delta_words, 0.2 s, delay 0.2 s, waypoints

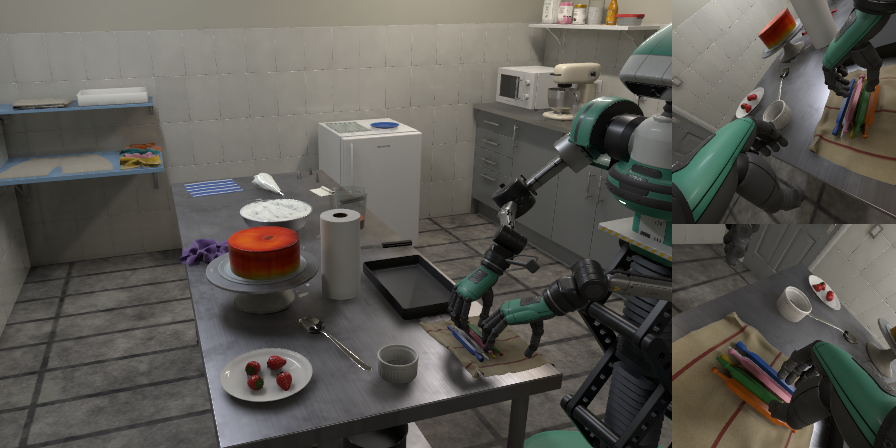R 321 711 1246, 0 100 0, -90 0 -43, 29, tips 15 24 125, 21 69 126, 4 69 125, -13 70 122, -28 71 109. L 349 649 1051, -13 99 6, 91 14 -39, 60, tips 15 -10 124, 21 -84 125, 4 -85 125, -13 -85 121, -28 -87 109. Base. Camera 1594, 0 34 94, 100 1 0

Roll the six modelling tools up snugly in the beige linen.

R up 12 open 1t500501500i500500500m500500500r500500500l500499500 L down 1 tipaway 0 close 1t500499500i500500500m500500500r500500500l500501500 B500500500
